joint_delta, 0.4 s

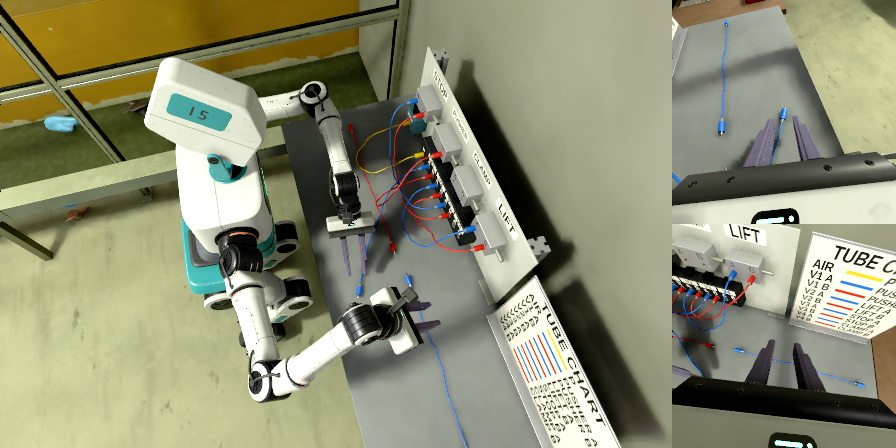R joints 132 86 -88 94 -84 93 2, 462 -500 1102, 66 10 -74, 15 -99 0, 34. L joints 101 -6 -92 86 -75 46 -5, 348 -283 912, -6 -67 -74, -100 9 0, 33. Torso joints 230. Base. Camera 226 -708 2109, 8 44 -90, 97 -24 -3

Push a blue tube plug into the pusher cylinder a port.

R500500500500500500500499 L490484494482496495494500 B500500500
